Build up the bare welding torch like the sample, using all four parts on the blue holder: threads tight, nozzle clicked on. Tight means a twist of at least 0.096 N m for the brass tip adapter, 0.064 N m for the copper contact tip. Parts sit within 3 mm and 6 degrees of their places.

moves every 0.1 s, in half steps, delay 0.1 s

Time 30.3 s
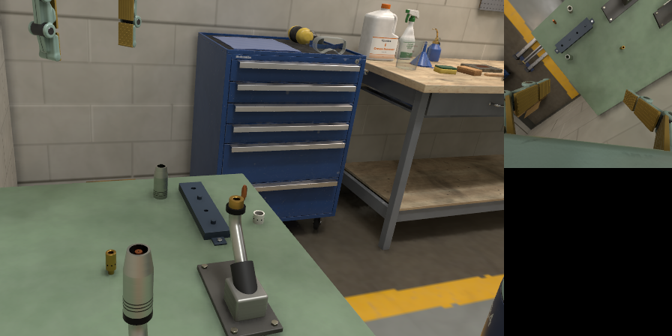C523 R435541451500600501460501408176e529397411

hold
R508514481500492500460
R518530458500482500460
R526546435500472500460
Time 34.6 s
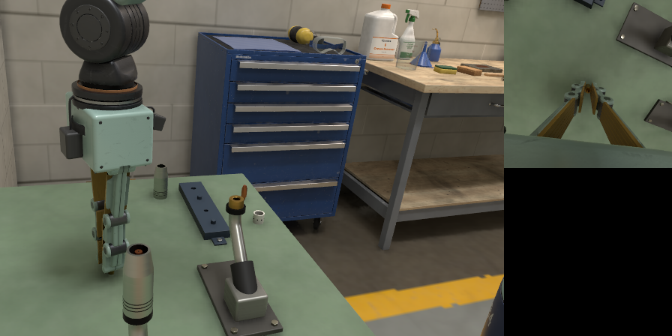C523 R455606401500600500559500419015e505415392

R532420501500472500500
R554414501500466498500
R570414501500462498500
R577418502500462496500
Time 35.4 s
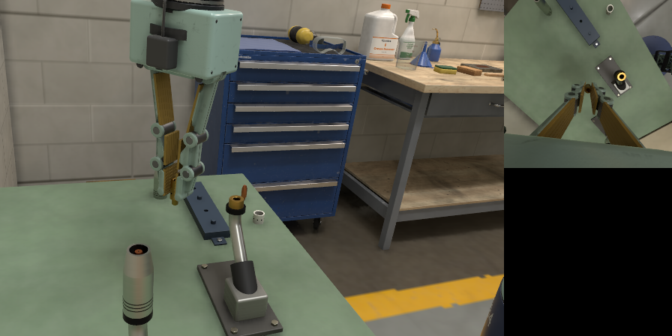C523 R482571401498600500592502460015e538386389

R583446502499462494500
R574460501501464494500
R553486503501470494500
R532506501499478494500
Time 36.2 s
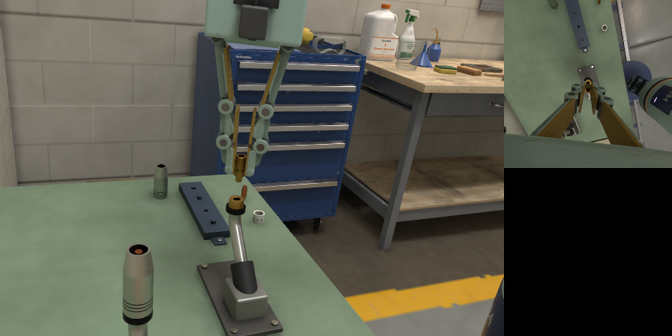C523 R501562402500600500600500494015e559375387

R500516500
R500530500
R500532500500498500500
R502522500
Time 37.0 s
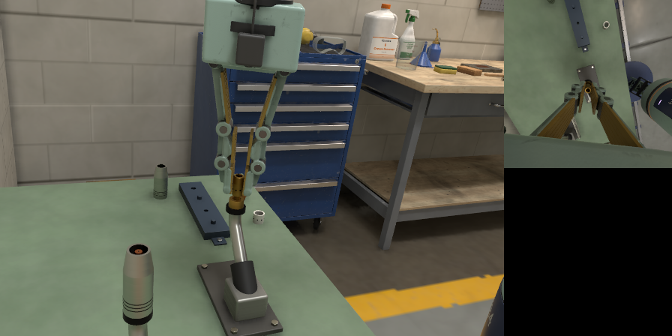C523 R501570402500600500600500495015e552379389

hold
hold
R500504500500536500500
R500504500500570500500
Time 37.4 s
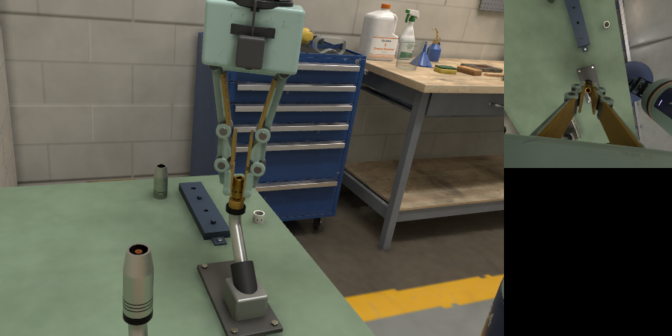C523 R501570402500600500600500495015e551379389

R500504500500580500500
R500504500500582500500
R500504500500582500500
R500504500500582500500
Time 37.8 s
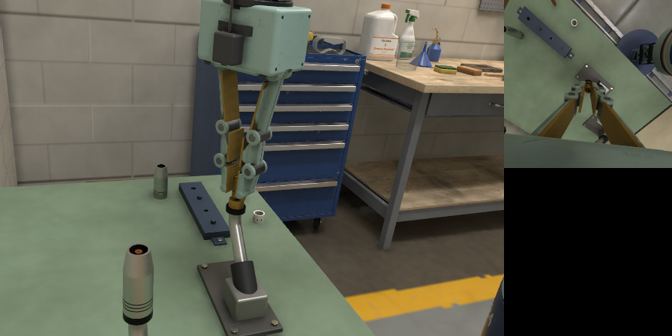C523 R501570402500600500576500435015e551379389

R500504500500580500500
R500504500500580500500
R500504500500582500500
R500504500500582500500
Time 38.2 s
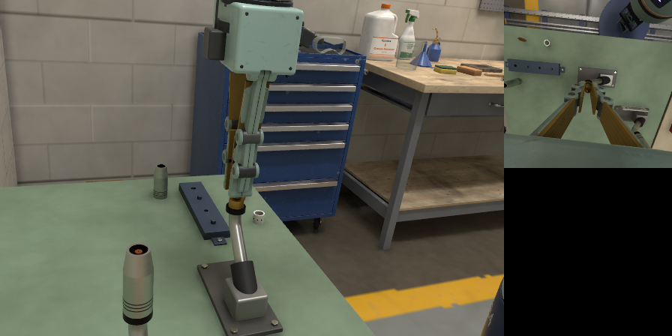C523 R501570402500600500524500403015e551379389

R500504500500582500500
R500504500500580500500
R500504500500580500500
R500504500500582500500
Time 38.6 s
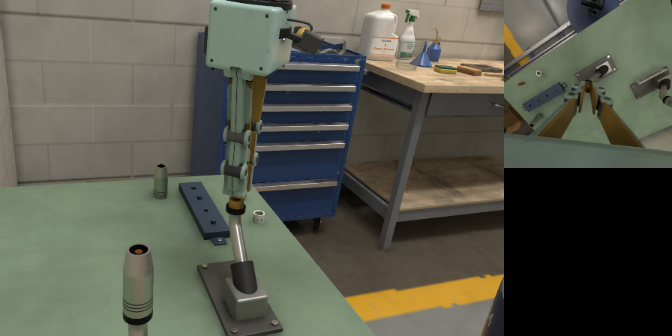C523 R501570402500600500463500407015e551379389

R500504500500582500500
R500504500500582500500
R500504500500582500500
R500504500500582500500
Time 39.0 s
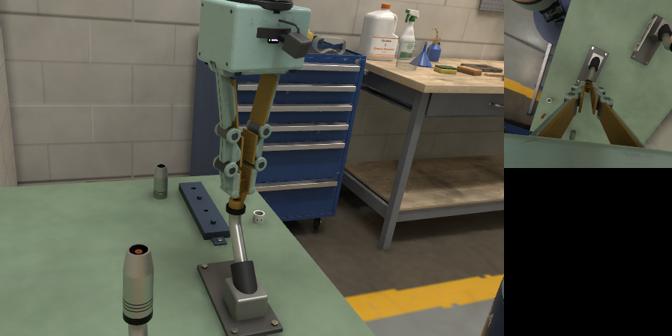C523 R501570402500600500415500447015e551379389

R500504500500580500500
R500504500500580500500
R500504500500582500500
R500504500500582500500
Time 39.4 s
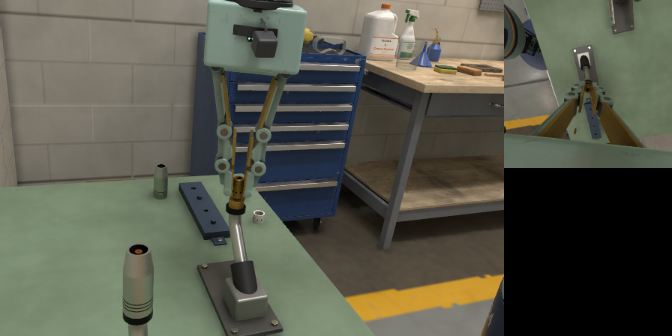C523 R501570402500600500400500498015e551379389

R500504500500582500500
R500504500500582500500
R500504500500582500500
R500504500500582500500
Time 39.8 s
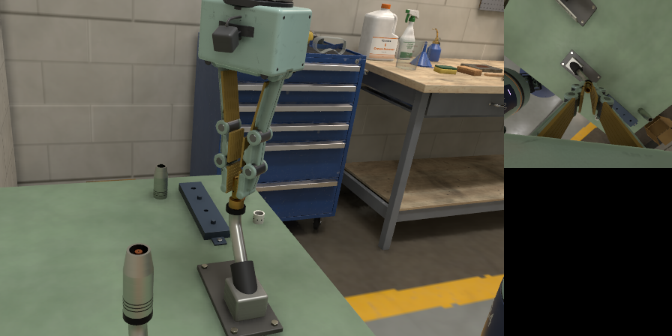C523 R502570402500600500423500563015e551379390

R500504500500580500500
R500504500500580500500
R500504500500582500500
R500504500500576500510
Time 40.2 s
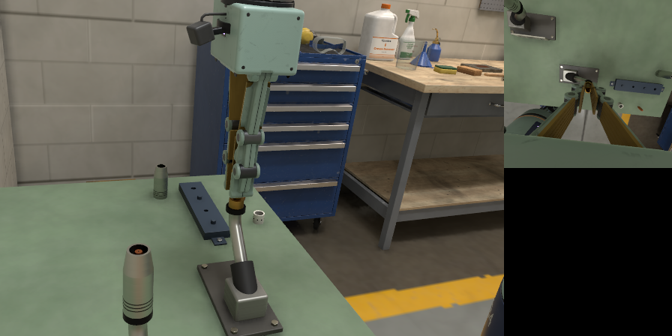C523 R502570402500600500474500597015e551379389

R500504500500550500508
R500504500500514500500
R500504500500470500500
R500502500500436500500
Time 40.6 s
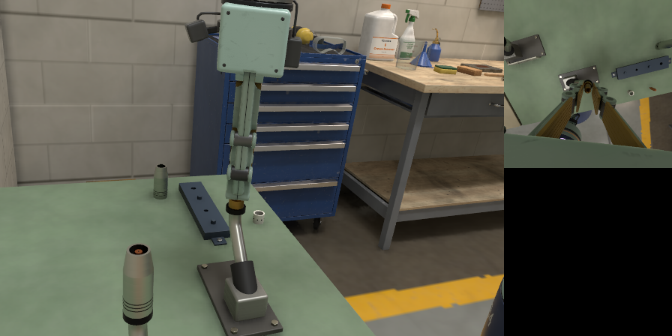C523 R502571402500600500499500600023e550379390

R500500500500422500500
R500500500500420500500
R500500500500422500500
R500498500500422500500
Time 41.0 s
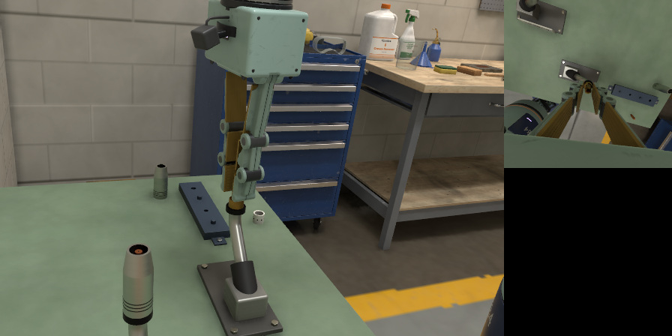C523 R502571402500600500444500583023e550380390

R500500500500420500500
R500500500500420500500
R500500500500420500500
R500500500500420500500
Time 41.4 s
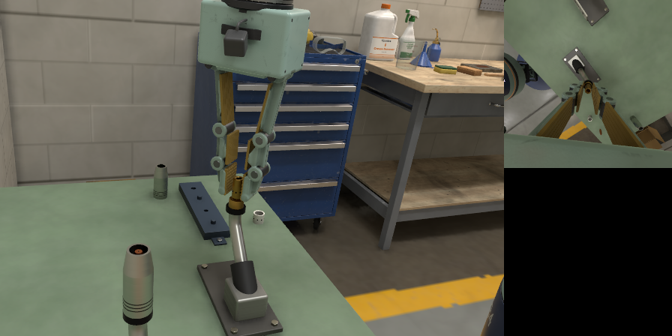C523 R501571402500600500406500535023e550379389

R500500500500422500500
R500500500500422500500
R500500500500420500500
R500500500500420500500
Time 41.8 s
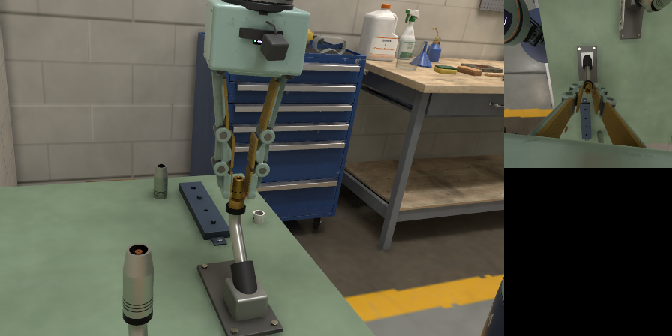C523 R502571402500600500403500474023e550379389

R500500500500422500500
R500500500500422500500
R500500500500422500500
R500500500500420500500
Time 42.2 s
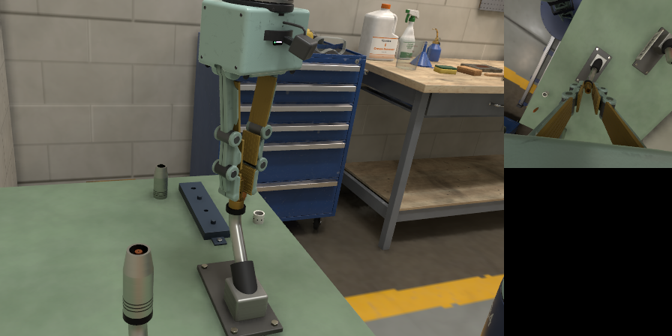C523 R502571402500600500431500428023e551379390

R500500500500420500500
R500500500500422500500
R500500500500422500500
R500500500500420500500
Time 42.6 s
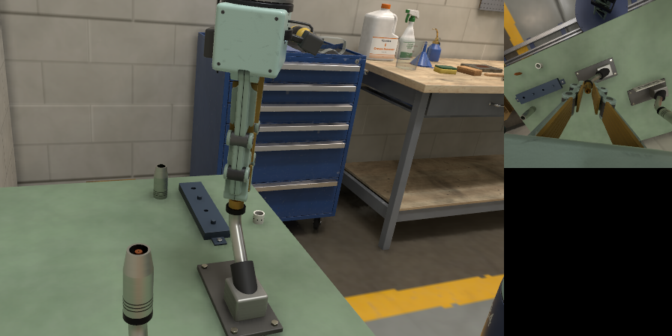C523 R501571402500600500485500401023e551379390

R500500500502420500500
R500500500502422500500
R500498500500422500500
R500500502500420500500
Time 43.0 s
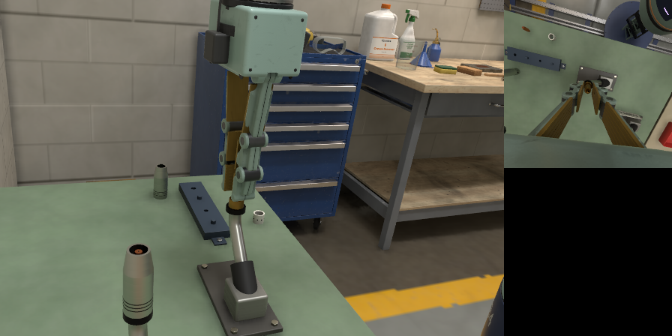C523 R502571402500600500545500411023e550379389

R500500500500422500500
R500500500500422500500
R500500500500420500500
R500500500500420500500
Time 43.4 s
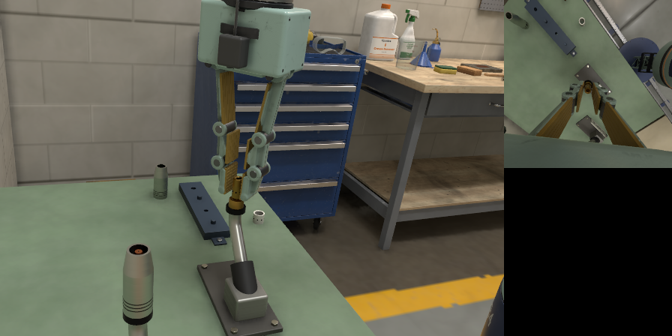C523 R502571402500600500592500460023e551379390

R500500500500420500500
R500500500500422500500
R500500500500422500500
R500500500500420500500
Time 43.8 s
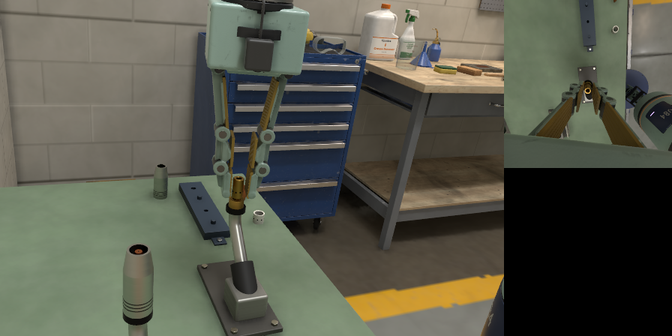C523 R502571402500600500598500521023e550379390

R500498500500422500500
R500500500500422500500
R500500500500420500500
R500500500500430500486
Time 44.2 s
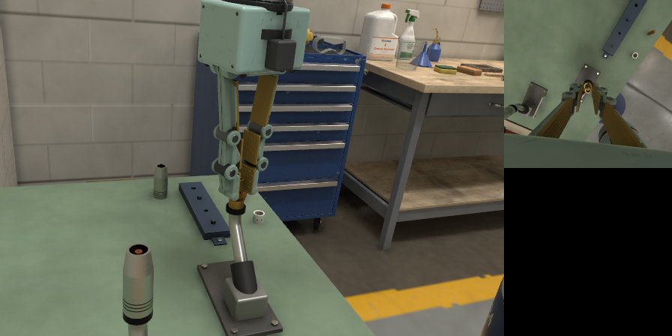C523 R502571402500600500568500573023e551379389

R500500500500460500500
R500500500500486500500
hold
hold
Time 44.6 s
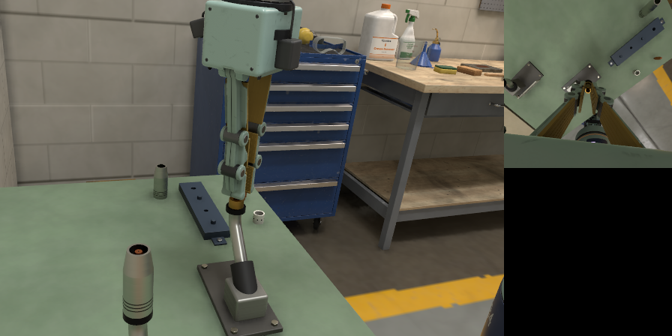C523 R502571402500600500546500589015e551379389

hold
R500500500500500500504
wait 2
R500500500500534500500
R500500500500570500500
R500500500500580500500
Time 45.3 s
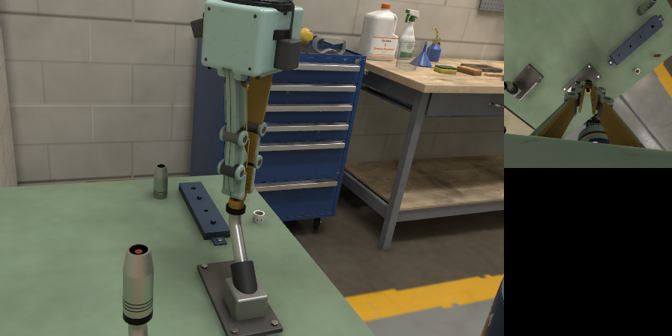C523 R502571402500600500549500587015e551379389

R500500502500580500500
R500500502500578500500
R500500500500578500500
R500500500500580500500
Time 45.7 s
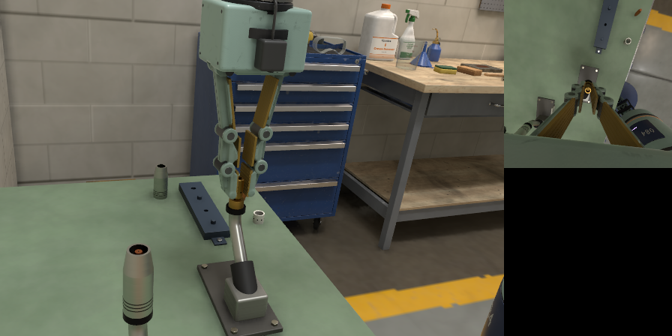C523 R501571402500600500593500536015e551379390

R500500502500580500500
R500500502500580500500
R500500502500580500500
R500500502500578500500
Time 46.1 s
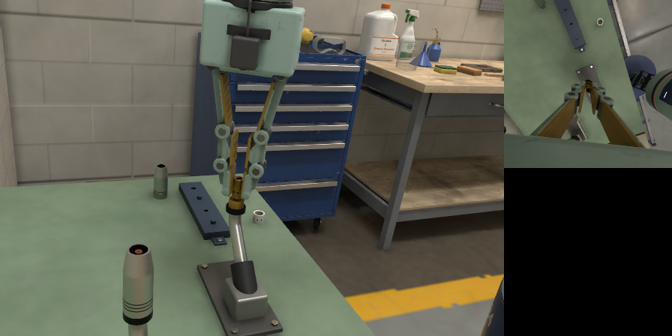C523 R501571402500600500599500483015e551379390

R500500502500578500500
R500500500500578500500
R502500500500580500500
R502500502500580500500
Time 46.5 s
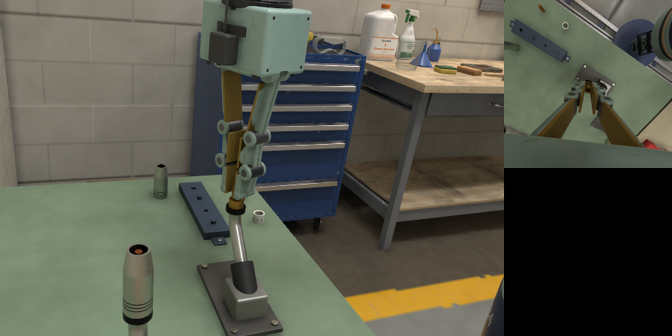C523 R501571402500600500570500429015e551379390

R502500502500580500500
R502500500500578498500
R502500500500578498500
R502500500500580500500
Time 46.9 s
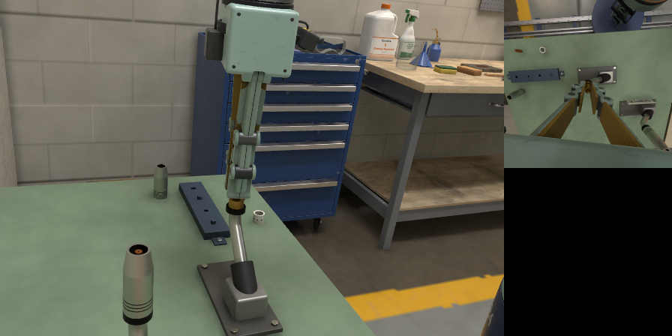C523 R501571402500600500509500400015e551379390

R502500500500578500500
R502500500500580498500
R502500500500580498500
R502500500500578500500
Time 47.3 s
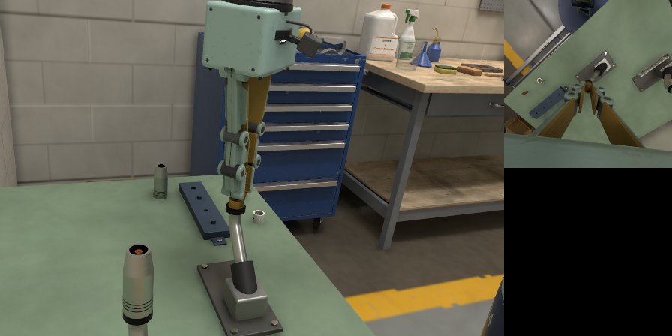C523 R501571402500600500456500410015e550379389

R502500500500578500500
R502500500500580500500
R502500500498580500500
R500500500500578500500
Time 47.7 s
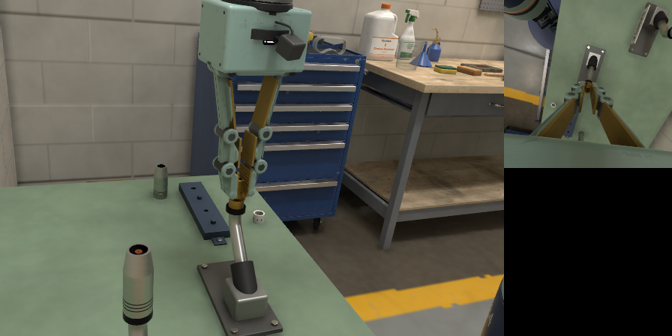C523 R501571402500600500409500459015e550379389

R500500500500580500500
R500500500500580500500
R500500500498578500500
R500500500500580500500
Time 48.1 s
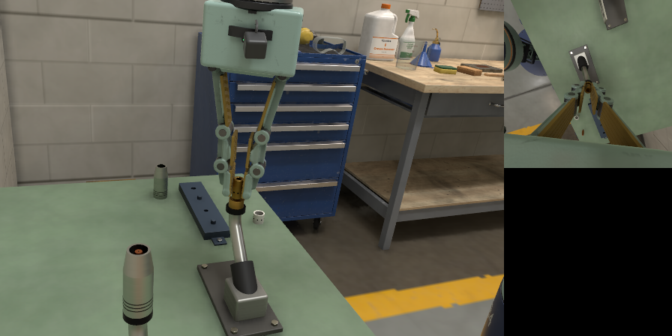C523 R501571402500600500402500519015e550379390

R500500500500580500500
R500500500500578500500
R500500500500578500500
R500500500500580500500
